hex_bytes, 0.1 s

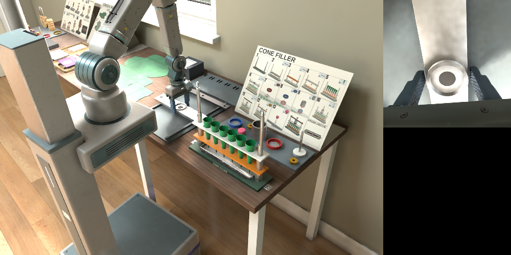R -105 800 1286, 0 100 0, -74 0 -67, 67. Base. Camera 832, -4 58 81, 100 7 0

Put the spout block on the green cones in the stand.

80080080080080080090D800800800
